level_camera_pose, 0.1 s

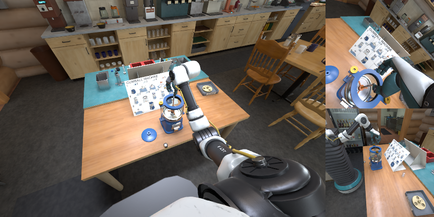R 57 495 580, 1 100 0, -52 0 85, 37, tips 15 21 125, 24 73 125, 6 73 125, -10 40 66, -22 40 59. Base. Head -25 48. Camera 839, 0 74 67, 100 0 0
R514624395501600500448500585037t500500500i500500500m500500500r500500500l500500500 B500500500 E500500

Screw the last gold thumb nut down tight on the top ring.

R509625393500600500426500568037i500501500 E501500
